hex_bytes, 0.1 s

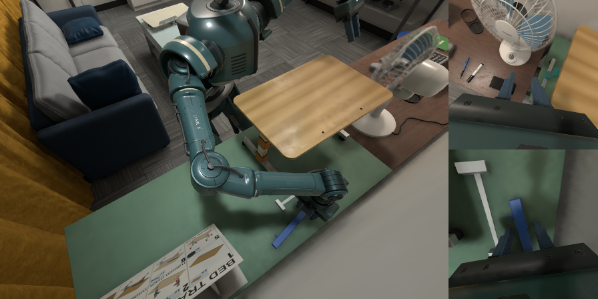R 245 682 200, 0 100 -1, 67 -1 -75, 44. L 462 409 759, 42 81 -40, -69 0 -72, 34. Base. Camera 697, -3 83 55, 100 4 0

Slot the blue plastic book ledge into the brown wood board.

7FE801804800800800F76800800800800800800B1B800800800
